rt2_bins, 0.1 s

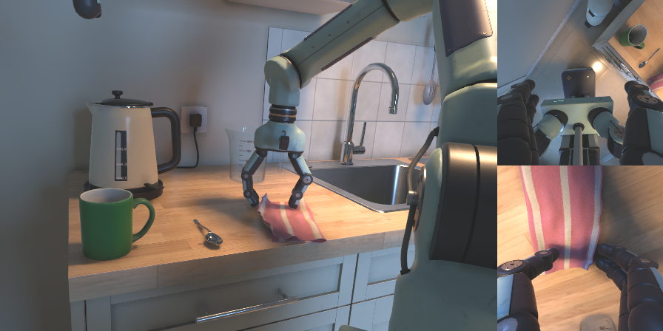R 388 -632 24, 4 1 -100, 94 33 4, 67, tips 0 -48 177, 15 41 178, -15 41 178. L 448 -42 356, 0 0 -100, 0 -100 0, 152, tips 0 92 177, 15 -91 178, -15 -91 178. Camera 160 179 290, 33 -92 -23, -93 -35 6

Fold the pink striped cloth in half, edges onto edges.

0 128 128 127 127 131 128 139 128 129 128 128 128 128 128 128 128 128 128 128 128 128 128 0 128 128 128 128 128 128 128 128 128
